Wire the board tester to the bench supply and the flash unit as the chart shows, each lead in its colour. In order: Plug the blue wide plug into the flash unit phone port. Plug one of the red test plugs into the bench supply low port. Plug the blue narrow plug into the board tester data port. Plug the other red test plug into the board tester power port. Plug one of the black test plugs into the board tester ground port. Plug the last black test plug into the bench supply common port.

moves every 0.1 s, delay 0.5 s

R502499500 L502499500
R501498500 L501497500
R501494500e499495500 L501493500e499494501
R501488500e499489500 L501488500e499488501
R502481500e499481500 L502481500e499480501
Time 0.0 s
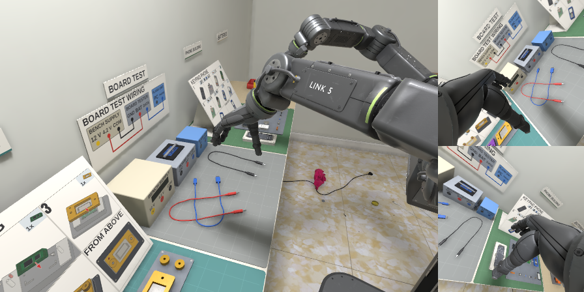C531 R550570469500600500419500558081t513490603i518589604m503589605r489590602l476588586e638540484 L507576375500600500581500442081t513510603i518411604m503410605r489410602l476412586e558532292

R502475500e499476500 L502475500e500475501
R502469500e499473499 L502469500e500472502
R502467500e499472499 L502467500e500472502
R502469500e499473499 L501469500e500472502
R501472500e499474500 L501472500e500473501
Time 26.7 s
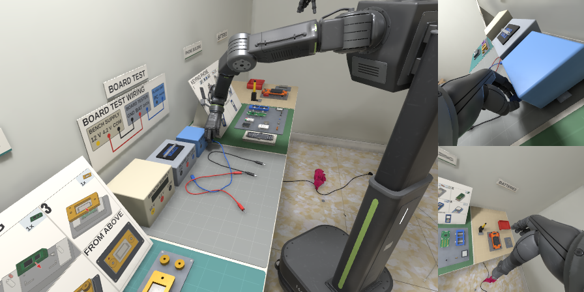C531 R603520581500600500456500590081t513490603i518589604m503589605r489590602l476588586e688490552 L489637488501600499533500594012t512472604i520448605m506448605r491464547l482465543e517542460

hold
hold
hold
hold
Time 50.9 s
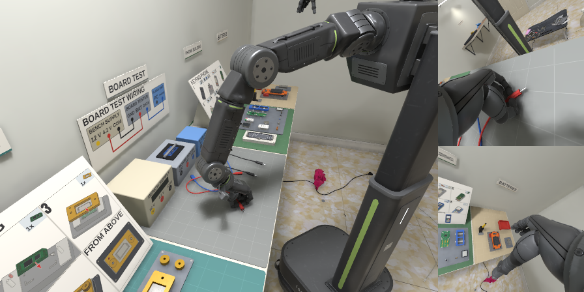C531 R603520581500600500456500590081t513490603i518589604m503589605r489590602l476588586e688491552 L513649400500600500408500461001t514471590i519454591m505462553r492466548l482466544e519539407

L502497488500511500500
L502496487500513500500
L502496486500514500500
L502496485500515500500
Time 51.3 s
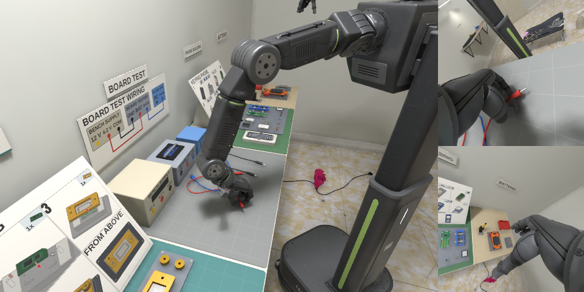C531 R603520581500600500456500590081t513490603i518589604m503589605r489590602l476588586e688491552 L514646399500600500406500465001t514471590i516454592m505462553r492465548l482465543e519536405

L501497485500516500500
L500497484500516500500
L499496483500517500500
L498496483500517500500
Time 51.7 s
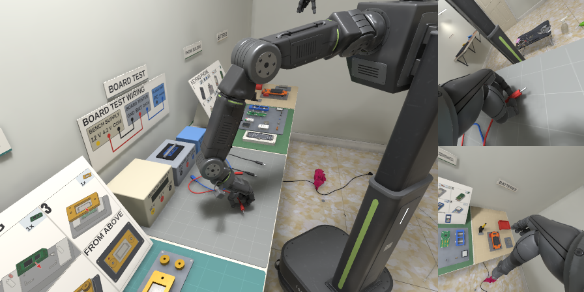C531 R603520581500600500456500590081t513490603i518589604m503589605r489590602l476588586e688491552 L514645395500600500402500478001t514471590i516454592m505462553r491464547l482465543e519536405

L497496483500518500500
L496496483500518500500
L495497483499518500500
L494497484499517500500
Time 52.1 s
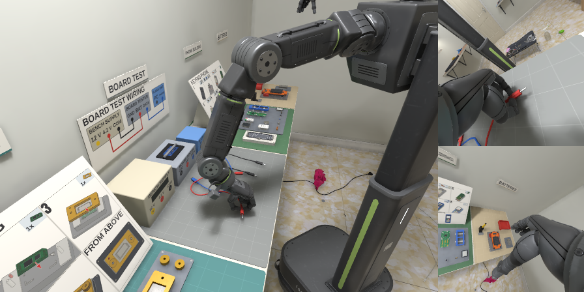C531 R603520581500600500456500590081t513490603i518589604m503589605r489590602l476588586e688491552 L514645390500600501400500496001t514471590i516454592m505462553r491464547l482465543e519535404

L494497484500517500500
L493497485500517500500
L493497485500516500500
L493498486500516501500
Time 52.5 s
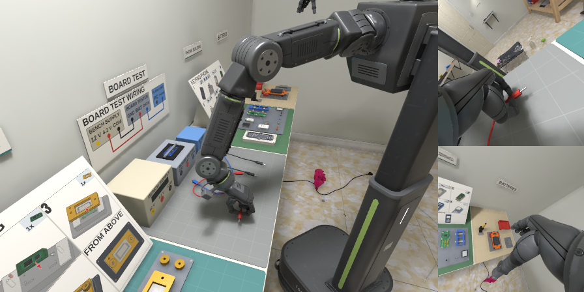C531 R603520581500600500456500590081t513490603i518589604m503589605r489590602l476588586e688491552 L512643384500600501402500518001t514471590i516454592m505462553r491464547l482465543e520534404

L493498487500515501500
L494499489500514501500
L494499490500513500500
L495499491500511500500
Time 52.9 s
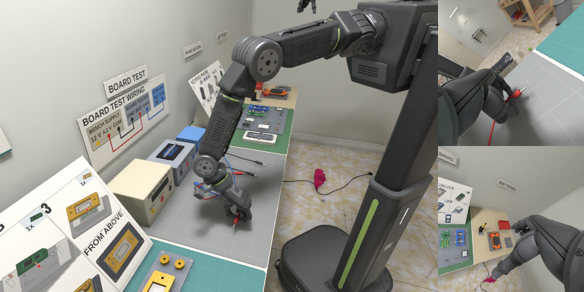C531 R603520581500600500456500590081t513490603i518589604m503589605r489590602l476588586e688491552 L509643379501600501407501537001t514471590i516454592m505462553r491464547l482465543e520534403

L495498492499510500500
L496498493499508500500
hold
L500499497500503501500
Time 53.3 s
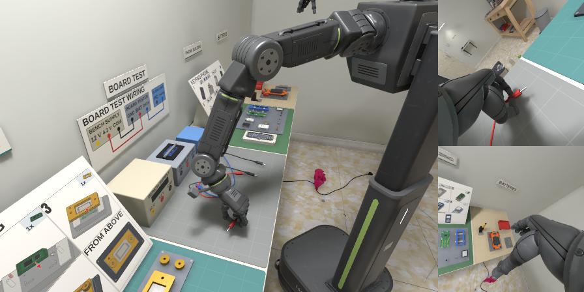C531 R603520581500600500456500590081t513490603i518589604m503589605r489590602l476588586e688491552 L506642375500600501415500553001t514471590i516454592m505462553r491464547l482465543e520534403

hold
Lt503490496i502510494
L501499500500500500500
hold
